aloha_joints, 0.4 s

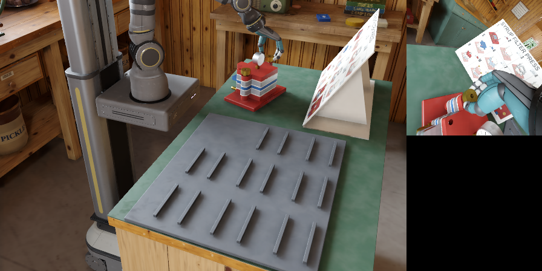R joints -42 -5 -18 120 -9 29 11, 437 172 127, 0 0 -100, 94 34 0, 23, tips 12 22 104, 18 59 105, 3 57 105. Torso joints 490. Base. Camera 728 -1111 657, -32 77 -55, 92 38 -1
[-0.739, -0.087, -0.311, 2.087, -0.152, 0.501, 0.184, 0.29, 0.012, 0.022, 0.104, 0.018, 0.059, 0.105, 0.003, 0.057, 0.105, 0.490, 0.000, 0.000, 0.000]

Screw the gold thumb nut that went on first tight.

[-0.787, -0.011, -0.531, 2.006, 0.574, 0.681, -0.988, 0.10, 0.014, 0.038, 0.099, 0.017, 0.046, 0.102, 0.004, 0.051, 0.103, 0.490, 0.000, 0.000, 0.000]
